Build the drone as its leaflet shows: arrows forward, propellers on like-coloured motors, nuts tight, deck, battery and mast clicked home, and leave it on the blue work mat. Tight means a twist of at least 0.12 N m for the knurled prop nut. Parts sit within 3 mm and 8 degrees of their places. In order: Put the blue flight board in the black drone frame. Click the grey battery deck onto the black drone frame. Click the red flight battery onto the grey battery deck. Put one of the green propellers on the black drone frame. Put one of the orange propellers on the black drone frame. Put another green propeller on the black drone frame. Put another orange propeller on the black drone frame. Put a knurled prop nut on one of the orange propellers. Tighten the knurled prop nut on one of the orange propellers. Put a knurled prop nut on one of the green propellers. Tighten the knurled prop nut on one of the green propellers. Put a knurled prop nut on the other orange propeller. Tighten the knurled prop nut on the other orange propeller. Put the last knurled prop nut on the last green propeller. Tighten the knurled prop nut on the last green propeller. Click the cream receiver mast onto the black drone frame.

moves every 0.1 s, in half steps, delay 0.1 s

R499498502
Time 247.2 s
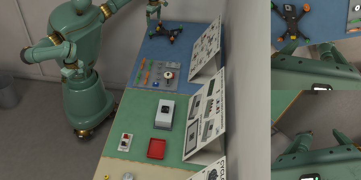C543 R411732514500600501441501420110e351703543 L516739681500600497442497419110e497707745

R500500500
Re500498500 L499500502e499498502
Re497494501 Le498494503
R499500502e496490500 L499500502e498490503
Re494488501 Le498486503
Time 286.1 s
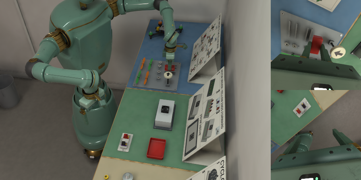C543 R441732461500600501441501420110e377687494 L535759584502600497490497401030e527689654

L502440568500508500500
L502466589502508501500
L503486599502510501500
L502494601502510501500
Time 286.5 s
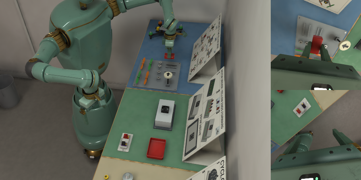C543 R441732462500600501441501419110e377687494 L536751602502600496484497401030e527685672

L504494602502510501500
L504494602502510501500
L504496602502510501500
L504496602502510501500
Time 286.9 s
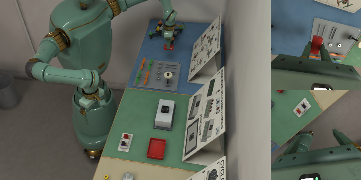C543 R441732462500600501441501420110e377687494 L537750623501600496477496403030e523688694

L502496604502510501500
L502496604502510501500
L503496599502510501500
L505496600503510499500
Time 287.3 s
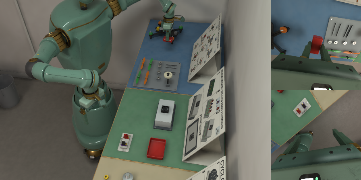C543 R441732462500600501441501420110e377687494 L538749645501600496469496405030e514695712

L505498603503510499500
L504498602502510501500
L504498602502510501500
L504496602503510499500
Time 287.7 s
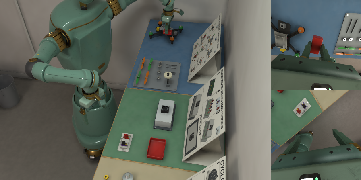C543 R441732462500600501441501420110e377687494 L539748664500600496463496407030e505701723

L504496602503510499500
L502496601502510501500e445542534
L504496602500508500500
L505498600
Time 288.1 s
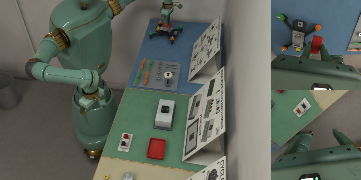C543 R441732462500600501441501420110e377687494 L540747688501600495456496410030e490712734

L504502598503502499500
L502516582
L500532559
L500540533502500501500
